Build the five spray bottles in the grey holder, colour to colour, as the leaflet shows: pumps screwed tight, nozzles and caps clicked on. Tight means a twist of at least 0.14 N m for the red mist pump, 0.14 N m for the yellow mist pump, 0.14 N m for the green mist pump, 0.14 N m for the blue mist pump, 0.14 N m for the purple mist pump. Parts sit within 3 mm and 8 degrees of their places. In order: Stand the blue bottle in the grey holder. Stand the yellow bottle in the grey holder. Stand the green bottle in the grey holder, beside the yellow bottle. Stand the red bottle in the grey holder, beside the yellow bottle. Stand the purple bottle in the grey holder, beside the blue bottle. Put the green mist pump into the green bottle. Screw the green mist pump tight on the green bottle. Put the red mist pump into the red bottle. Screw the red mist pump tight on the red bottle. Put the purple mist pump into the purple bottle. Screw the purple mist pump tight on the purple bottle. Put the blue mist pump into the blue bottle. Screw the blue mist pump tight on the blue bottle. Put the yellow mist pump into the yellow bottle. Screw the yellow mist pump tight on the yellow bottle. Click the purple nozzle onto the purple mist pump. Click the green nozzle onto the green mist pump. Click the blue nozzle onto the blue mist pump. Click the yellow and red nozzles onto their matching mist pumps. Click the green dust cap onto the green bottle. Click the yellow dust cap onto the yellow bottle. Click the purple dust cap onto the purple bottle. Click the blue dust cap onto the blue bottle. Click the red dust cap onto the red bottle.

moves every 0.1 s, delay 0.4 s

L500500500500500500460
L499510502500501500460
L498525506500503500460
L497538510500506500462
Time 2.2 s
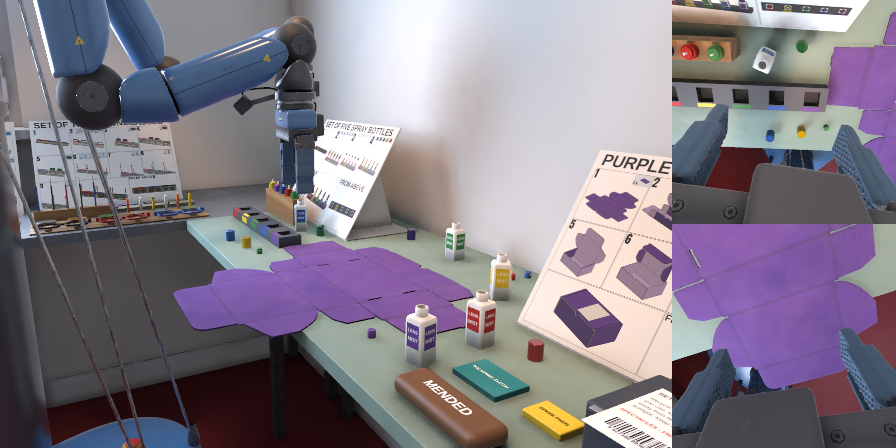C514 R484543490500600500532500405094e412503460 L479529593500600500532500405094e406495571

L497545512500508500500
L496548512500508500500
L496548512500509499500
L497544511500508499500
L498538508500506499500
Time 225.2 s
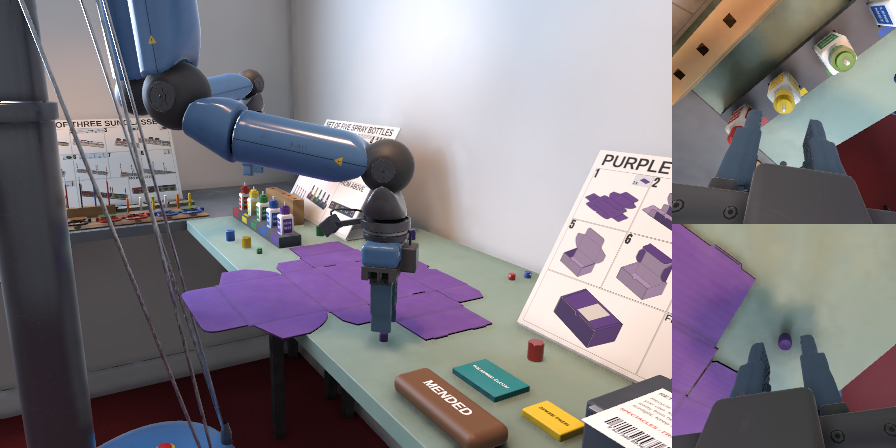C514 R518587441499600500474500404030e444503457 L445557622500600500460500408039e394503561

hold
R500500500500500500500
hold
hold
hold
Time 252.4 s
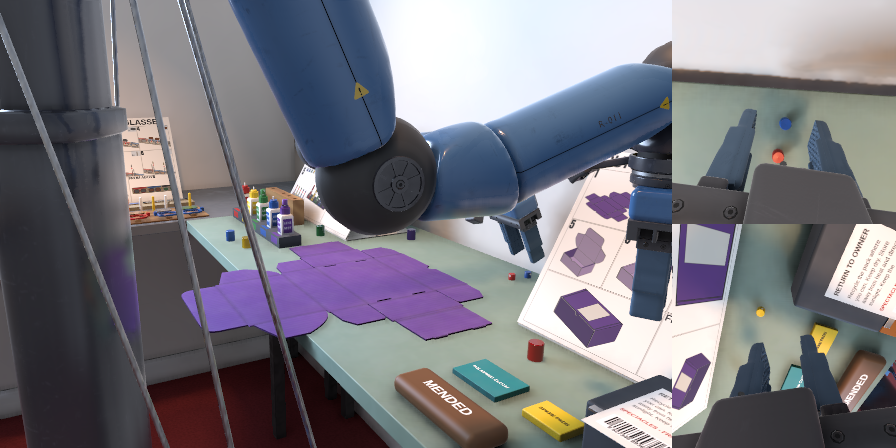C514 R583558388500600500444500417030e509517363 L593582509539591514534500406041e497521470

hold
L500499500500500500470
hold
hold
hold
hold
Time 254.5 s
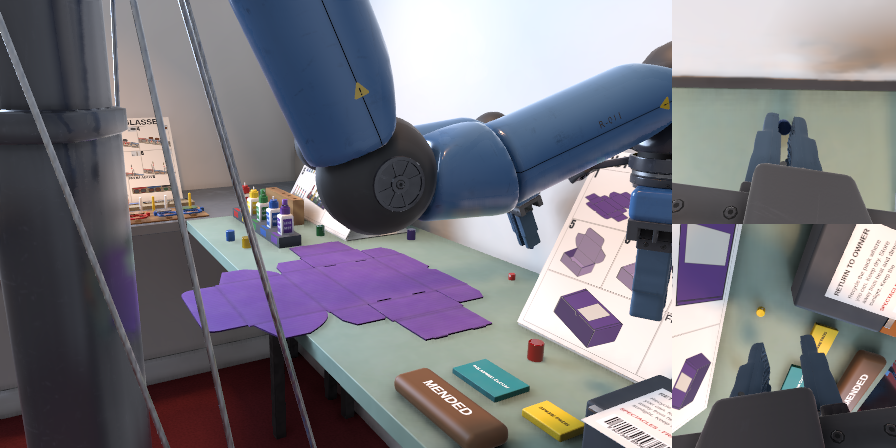C514 R583558388499600500444499417030e509517363 L593574509540591513530500405011e497521470

L455494526
L456494526
L456493526
L455493526
L455494526
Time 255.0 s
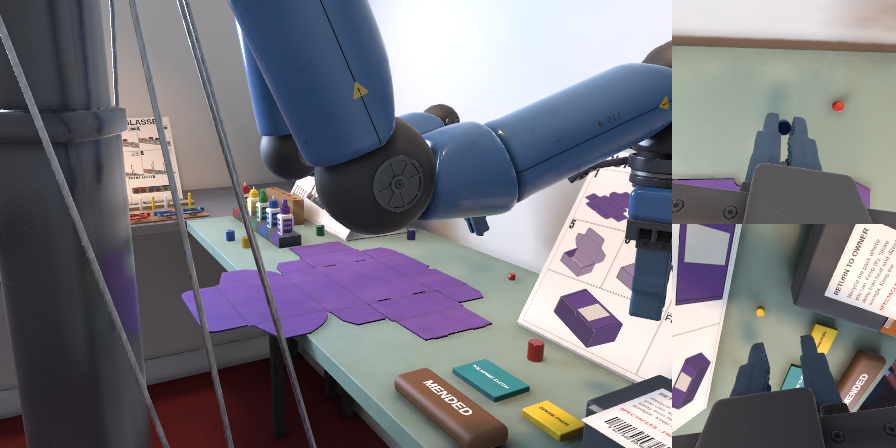C514 R582558388500600500444500417030e509517363 L570571522540591512530499405011e484523467

L455494525
L456494525
L456494526
L456494527
L455493527
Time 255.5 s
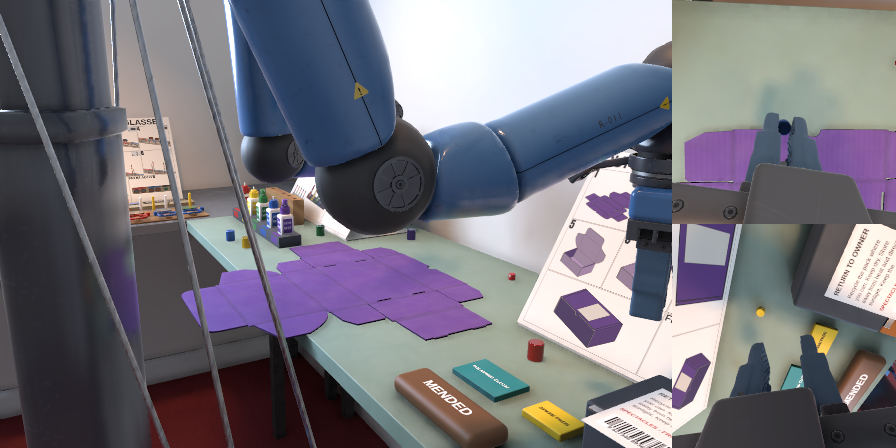C514 R582558388500600500444500417030e509517363 L545567537540591512530500405011e477524464

L455494526
L455494526
L455493526
L455493527
L456494527
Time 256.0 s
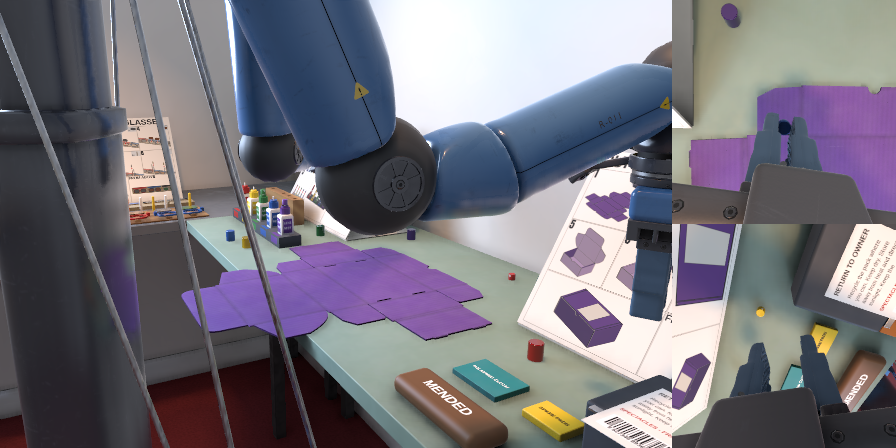C514 R583558388499600500444500417030e509517363 L520563551541591513530500405011e476524467

L456494526
L455493526
L455493526
L455494526
L455494525
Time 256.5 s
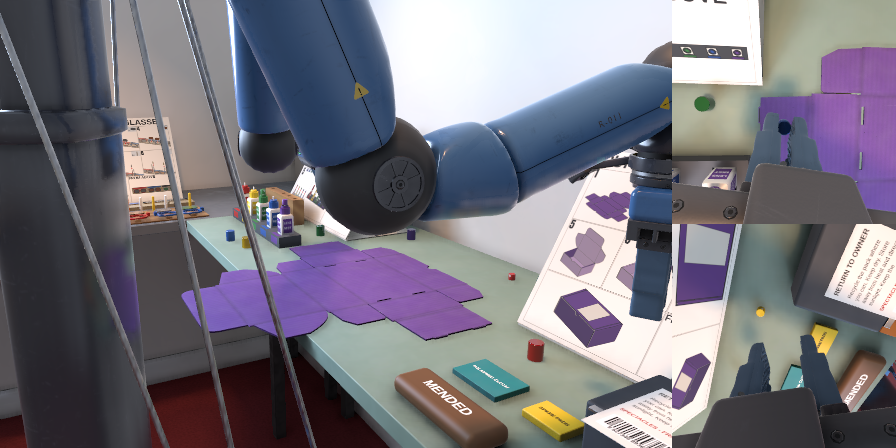C514 R582558388500600500444500417030e509517363 L495560566540591512530500405011e473522479

L457495524
L464501521
L474507516
L486505508
L496501502
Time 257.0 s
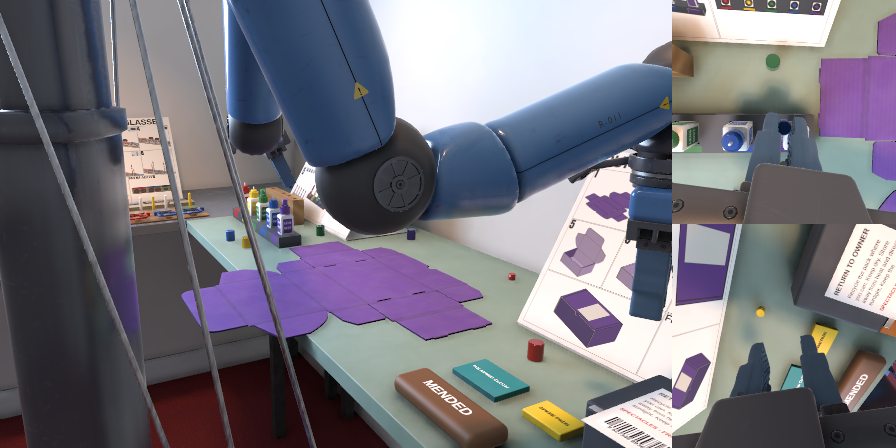C514 R582558388500600500444500417030e509517363 L470557580540591512530499405011e466517494

hold
hold
hold
hold
L501511505
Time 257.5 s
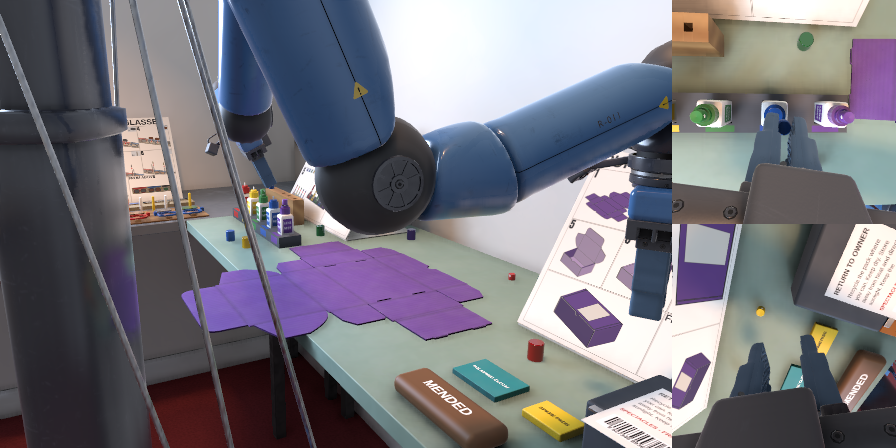C514 R582558388500600500444500417030e509517363 L461559586540591513531500405011e460513502

L501520509
L501519506
L500513502
L500511499
hold
L500502500
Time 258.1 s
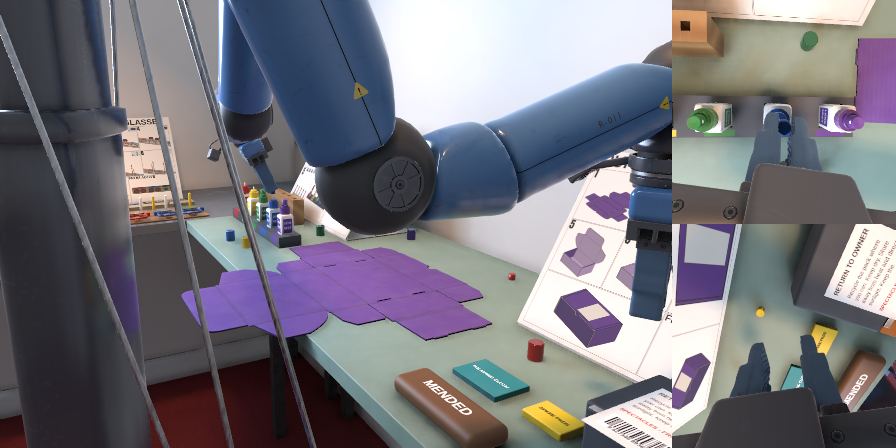C514 R582558388500600500444500417030e509517363 L461563588540591512530499405011e460512504

L500499499
L500495499
L500493500
L500494500
hold
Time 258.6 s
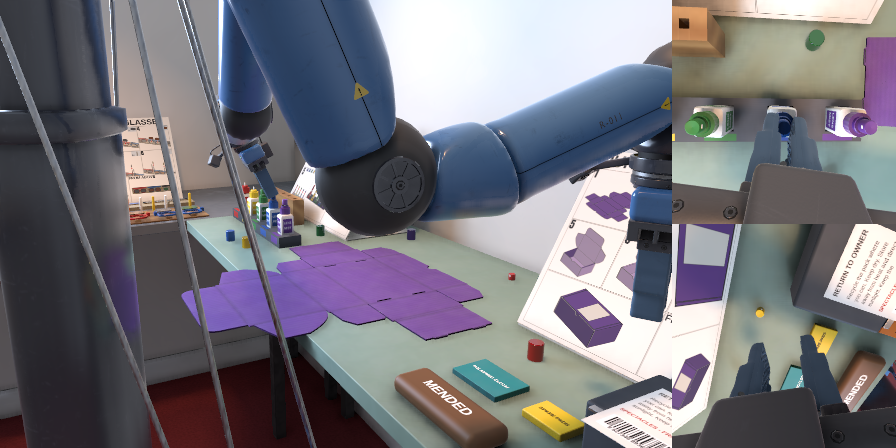C514 R582558387500600500444500417030e509517363 L461565588540591513530500405011e460511504

hold
hold
L500504500
L500507500500500500519
L500505500
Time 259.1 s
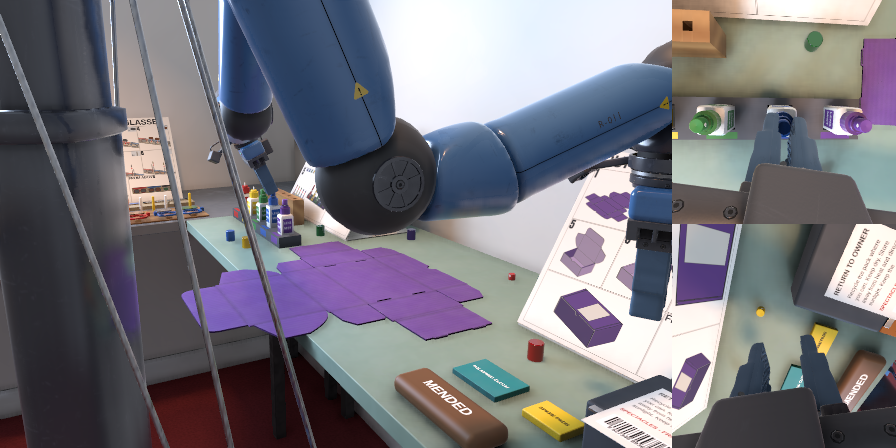C514 R582558388500600500444500417030e509517363 L461563588540591513531500405011e460512504

hold
hold
hold
hold
R500502500500499500529 L500498499500500501500
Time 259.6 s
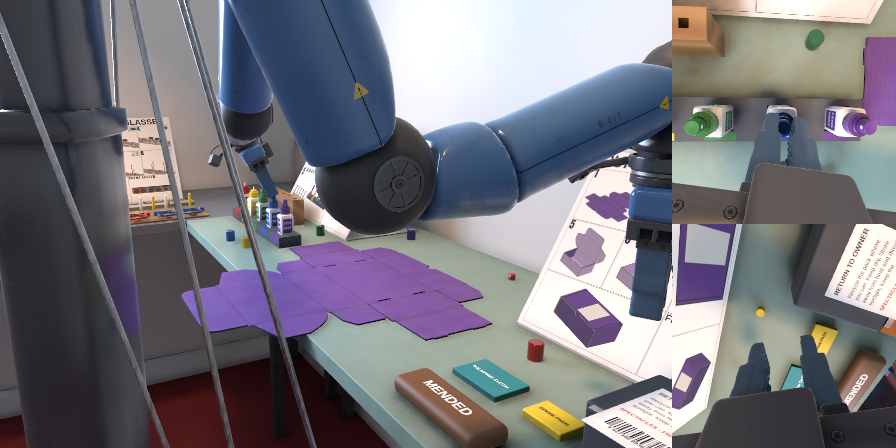C514 R582558388500600500444500417030e509517363 L461565588540591513531500405011e460512504

R502511503500492500500 L498492499498499506500
R505521506500483500500 L497487499496499512500
R506526507500476499500 L496489499494499518500
R506527507501472499500 L495494498492498522500
R505526506501475500500 L495492499492496520500
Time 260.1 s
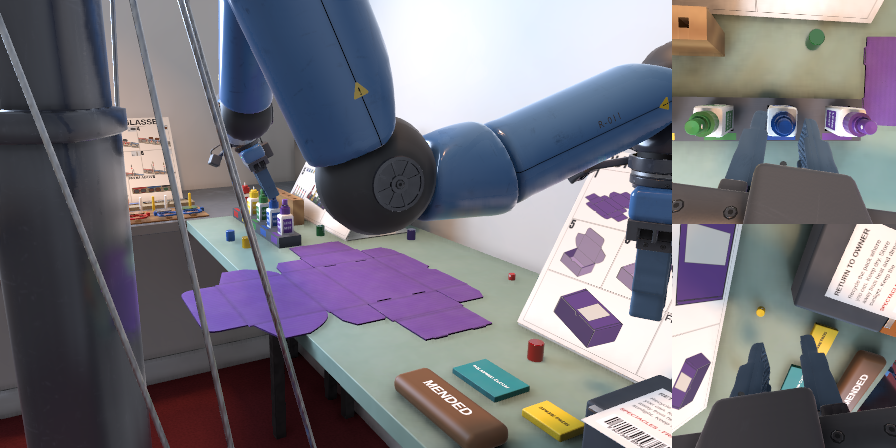C514 R583558388500600500445500417030e509517363 L461565588539591513531500405030e460512504

R503522505500482500500 L496488499494494515500
R501512502500490499500 L498491499497496508500
R502510501 L500497499499499503500
hold
hold
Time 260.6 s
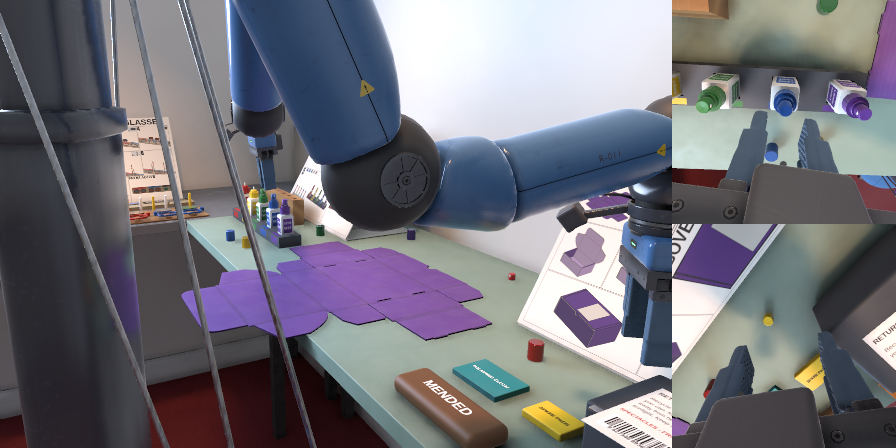C514 R585572391500600500485500401059e510517364 L459560588508600502535500406030e466510508

hold
hold
L503499500
L504499500
hold
